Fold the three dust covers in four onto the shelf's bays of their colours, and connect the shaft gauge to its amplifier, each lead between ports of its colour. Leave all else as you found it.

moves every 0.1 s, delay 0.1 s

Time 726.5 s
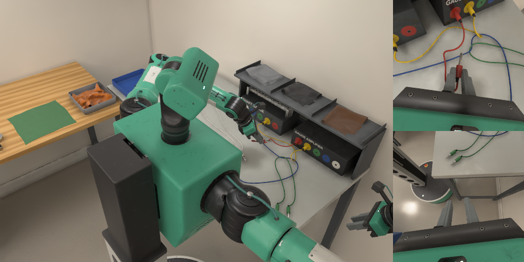C540 R621730412455581538565500576026e601675308 L571747530558581502503500400013e460682573

L500501520500482500500
L501502520501482500500
L503504521501482499500
L506507522501482499500
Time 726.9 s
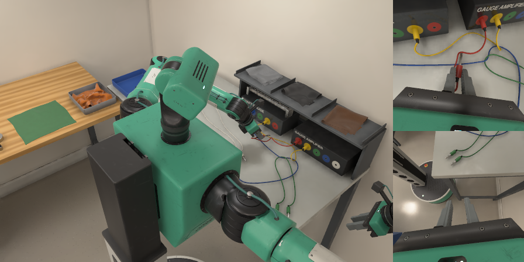C540 R621730412455581538565500576026e601675308 L572748538556581518530500405013e461685573

L509508523500482499500
L511508523500482499500
L511508521501485500500e518505496
L511506517501489500500e517503496
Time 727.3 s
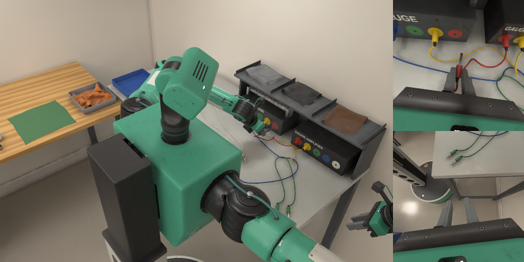C540 R621730412455581538565500576026e601675308 L576752548550580532554500416013e467689571

L510503514501493499500e512502497
L508501511
L506499507
L504499504
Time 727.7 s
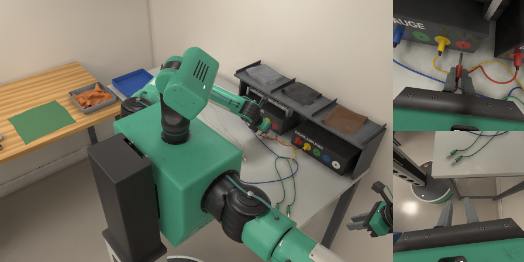C540 R621730412455581538565500576026e601675308 L580754554547580539563500423013e472690570

hold
hold
hold
L501499501
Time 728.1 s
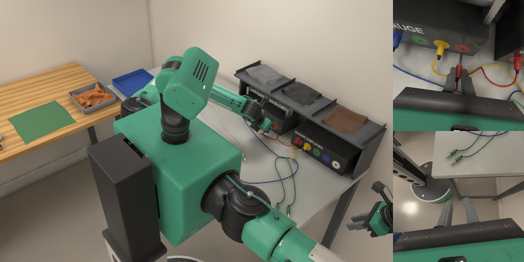C540 R621730412455581538565500576026e601675308 L582754555547580539563500423013e472690570

L503500502
L504500503
L503499503
L502499503
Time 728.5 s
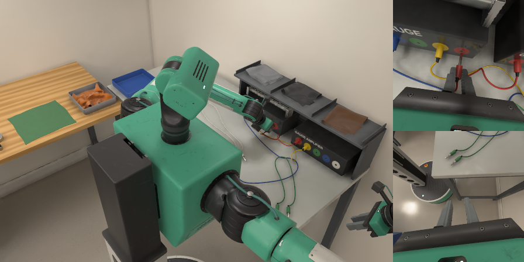C540 R621730412455581538565500576026e601675308 L584754556547580538563500422013e473690570

L502499503
L502499502
L502499502
L502499502
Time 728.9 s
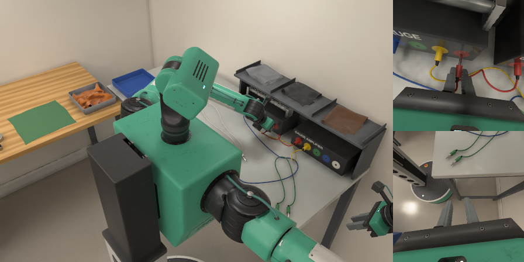C540 R621730412455581538565500576026e601675308 L585754557546580539563501423013e474690569

L502499502
L501499502
L501499502
hold
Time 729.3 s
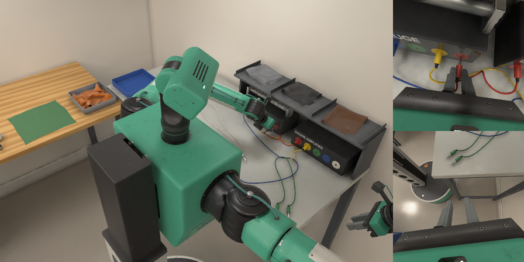C540 R621730412455581538565500576026e601675308 L586754558547580539563500423013e475690569

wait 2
L501499501
L502499502
L503499503
L503499503
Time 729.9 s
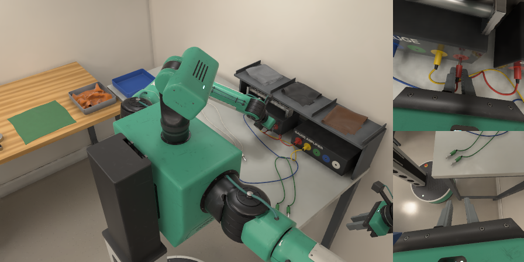C540 R621730412455581538565500576026e601675308 L586754559546580539563501423013e476690569

L504499504500500499500
L503500503
L503500503499500500500
L503500503499500501500
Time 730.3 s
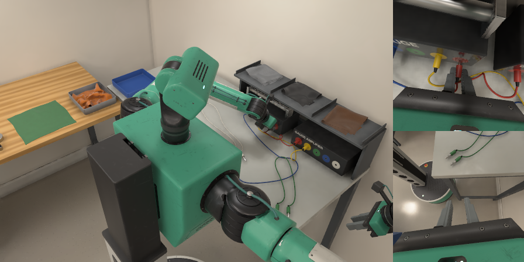C540 R621730412455581538565500576026e601675308 L588754560546580538564500423013e476690569

L504500503500499500500
L503501503501498498500
L503501503502498497500
L503501503503499496500
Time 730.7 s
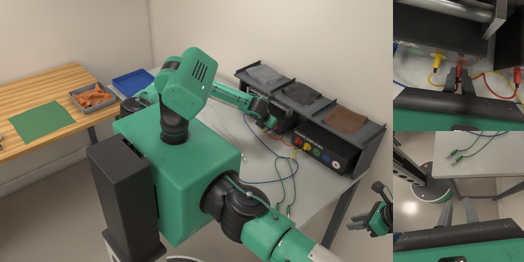C540 R621730412455581538565500576026e601675308 L588754560545580539565500424013e477691569

L503501503503501496500
L503501504503502496500e498499501
L503501504501503498500e499498501
L503501504500503500500
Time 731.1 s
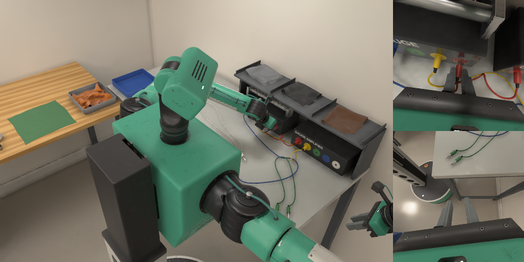C540 R621730412455581538565500576026e601675308 L588754560548578541564500423013e476691569

L503500504499503501500
L503500504498501502500
L503500503498499502500
L503500503499498501500
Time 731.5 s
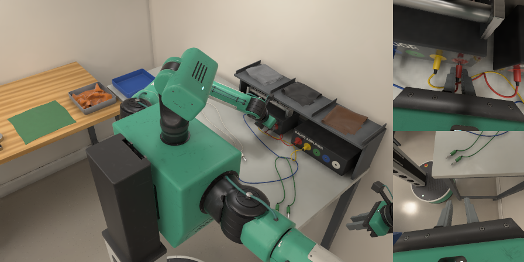C540 R621730412455581538565500576026e601675308 L588754560548580538562500421013e476690569

L503501503500497500500
L504501503501497498500
L503501503502497496500
L503501503503499496500
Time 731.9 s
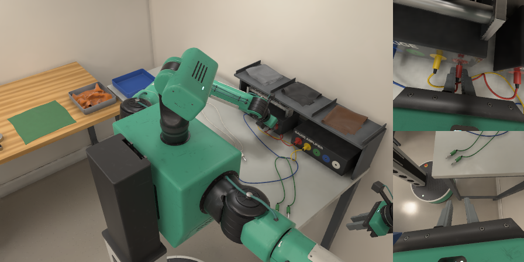C540 R621730412455581538565500576026e601675308 L588754560545580539565501424013e478690569

L503501503503501496500
L503501504502502496500
L503501504501503498500
L503501504500503500500
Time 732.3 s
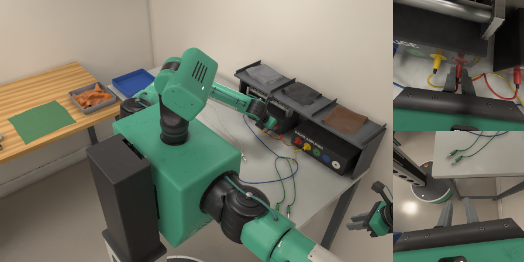C540 R621730412455581538565500576026e601675308 L588754560548578540564500423013e476691569

L503500504499502501500
L503500503498501502500
L502500502499500501500
L502501501501498499500
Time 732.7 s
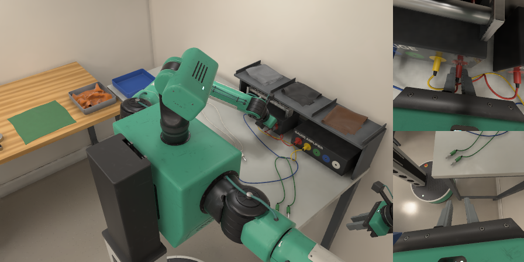C540 R621730412455581538565500576026e601675308 L589754561548579538562500422013e476690569

hold
hold
hold
L502501502
L503501503
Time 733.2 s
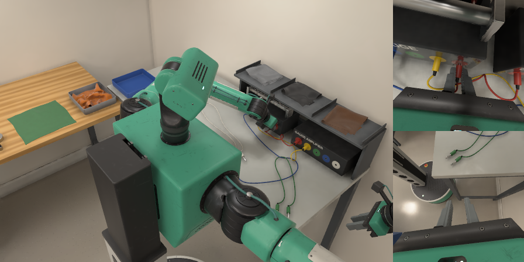C540 R621730412455581538565500576026e601675308 L589754561547579539563501423013e477690569

L504501504
L504501505
L505501505
hold
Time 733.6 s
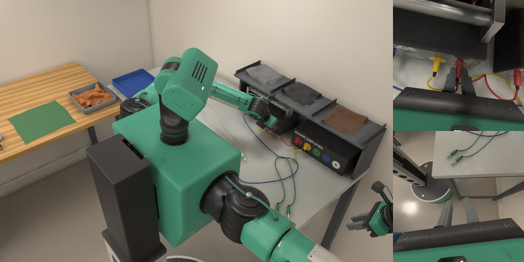C540 R621730412455581538565500576026e601675308 L589754561547579539563501423013e477690569

L504500504500500500500
L504500504499500500500
L503500503500499499500e504498499
L502501502501498499500
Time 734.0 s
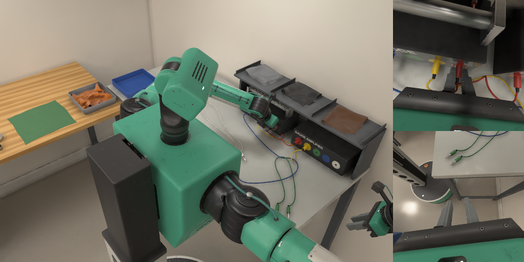C540 R621730412455581538565500576026e601675308 L590754562546580538563500423013e478690568

L502501502501498498500
R499499500 L502501502501499497500
L502501503502501497500
hold
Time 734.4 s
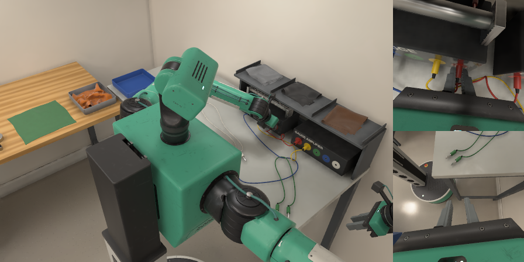C540 R621730412455581538565500576026e601675308 L590754562547579540564500424013e478690568

L502501503501502499500
hold
L502500503500502500500
L503500503499501501500
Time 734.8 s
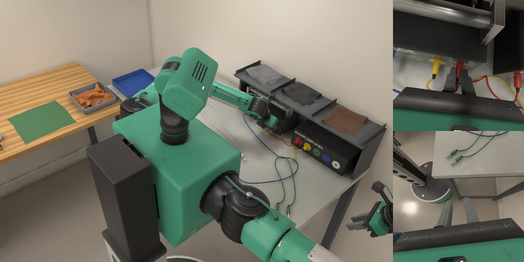C540 R621730411455581538565500576026e601675308 L590754562548579539563500422013e478690569

L503500503500500500500
L503501503501499499500
L503501503501499498500
hold
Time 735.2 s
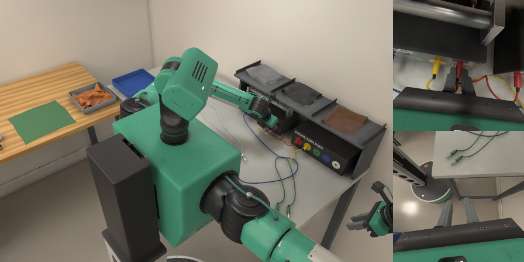C540 R621730411455581538565500576026e601675308 L590754562547579539563501422013e478690568

hold
L503501503500500500500
L504500504499499500500
hold
L504501504501498499500
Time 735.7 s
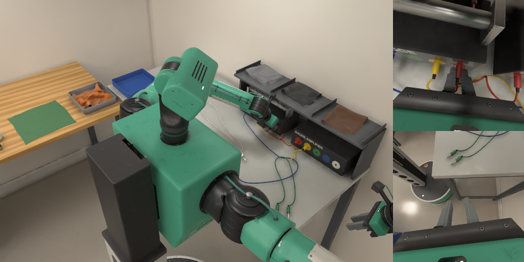C540 R621730411455581538565500576026e601675308 L590754562546580538563501423013e478690568

L504502503502499497500
hold
L504501504502500497500
L504501504502501497500
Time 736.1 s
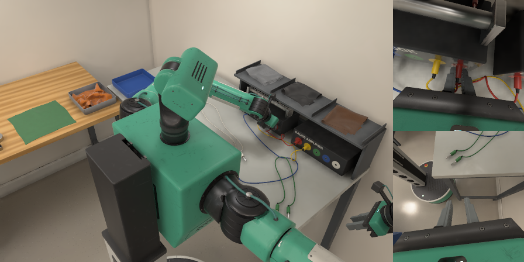C540 R621730412455581538565500576026e601675308 L590754562547579540564500423013e479690568

L504501504501502498500
L504501505500502499500
L504500504500502500500
L504500504500501500500
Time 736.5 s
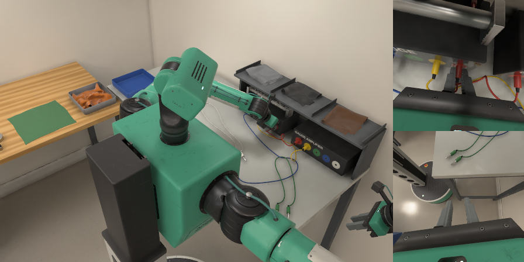C540 R621730411455581538565500576026e601675308 L590754562548579539563500422013e478690568

L504501504500499499500
hold
hold
L503501503
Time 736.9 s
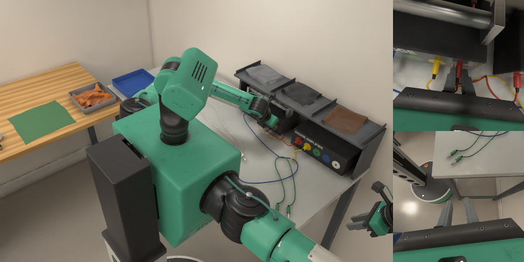C540 R621730411455581538565500576026e601675308 L590754562547579539563500422013e478690568

L502500502500499499500
L500500501500499500500
L499499500
L499499499500500500500
L498499499
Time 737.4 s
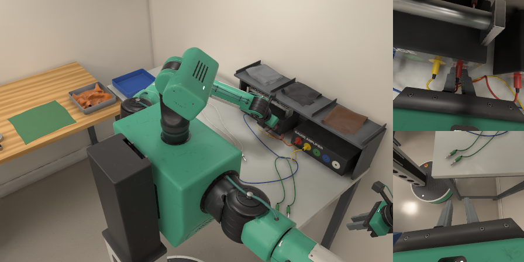C540 R621730412455581538565500576026e601675308 L590754562546580539564501423013e478690569

hold
hold
hold
L498499499499500500513
L499499500
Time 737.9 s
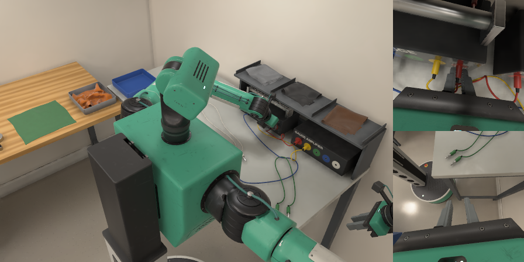C540 R621730412455581538565500576026e601675308 L590754562546580539563501423013e478690569

hold
hold
L497497499
L494493496e499495501
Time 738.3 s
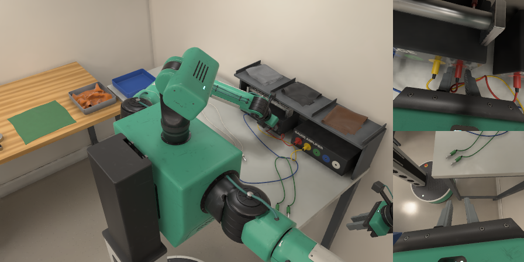C540 R621730412455581538565500576026e601675308 L590754562546580538563500423026e478690569

L490487493e497492502
L487483491e494491503
L485481490
L486482490
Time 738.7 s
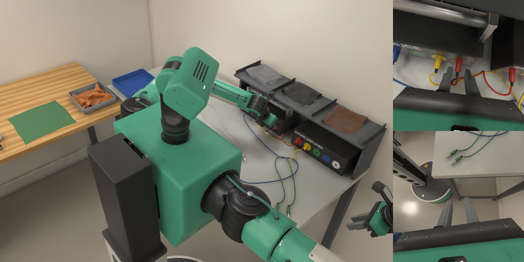C540 R621730412455581538565500576026e601675308 L587750559546580538563500423026e476687570

L489487492
L492491495
L496495498
hold
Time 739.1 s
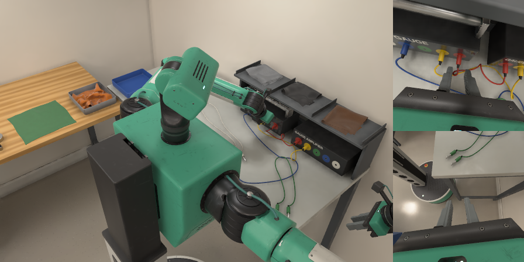C540 R621730412455581538565500576026e601675308 L583744555546580538564500423026e473685571

hold
hold
L498498496501503500500
L498497492500506500500
L498496486500510500500
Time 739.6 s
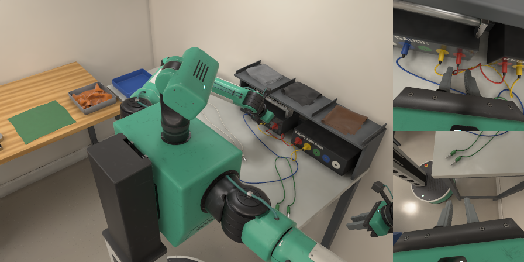C540 R621730412455581538565500576026e601675308 L583743555547580538562500422026e472684571

L498494480500514500500
L497494477500516500500e495493502
L497493476499517500500
L498493475499518501500
